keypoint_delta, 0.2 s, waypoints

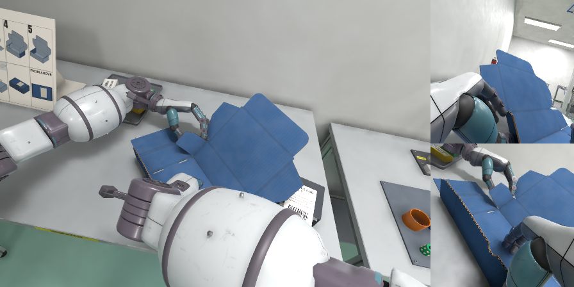R -26 575 272, 0 100 -2, 47 2 88, 98, tips 21 -3 153, 30 118 154, 6 112 154. L 3 549 511, 48 52 -70, -87 39 -31, 32, tips 23 -31 154, 29 -85 155, 6 -81 154. Base. Camera 599, 9 74 67, 99 -13 0

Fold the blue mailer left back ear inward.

R501508502493497489495504499t500500500i500500500m503511502 L506487492487513505500496496t500504500i502495500m500495500 B500500500
